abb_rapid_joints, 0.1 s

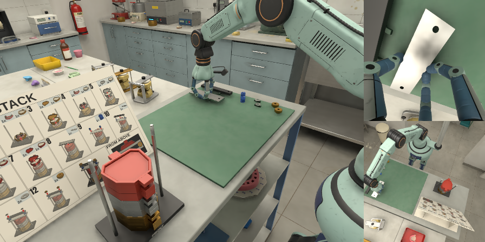R joints 12 48 63 2 61 -103, 611 -138 23, 0 0 -100, 0 100 0, 32, tips 0 -50 146, 8 8 142, -7 8 142. Torso joints 280. Base. Camera 49 588 476, 59 -61 -53, -74 -67 -5
MoveAbsJ [12.5,47.9,63.4,1.8,61.3,-103.4], vmax, fine, tool0;
g_MoveTo 31.8;
Set_thumb [0.0,-49.8,146.4];
Set_index [7.9,8.0,142.1];
Set_middle [-6.7,8.2,142.4];
Set_torso [280.0];
Set_base [0.0,0.0,0.0];

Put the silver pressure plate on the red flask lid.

MoveAbsJ [12.6,47.6,63.6,1.9,61.5,-103.6], vmax, fine, tool0;
g_MoveTo 17.1;
Set_thumb [0.0,-25.7,141.4];
Set_index [5.3,-6.3,137.1];
Set_middle [-3.0,-7.7,136.3];
Set_base [-0.2,0.0,0.0];
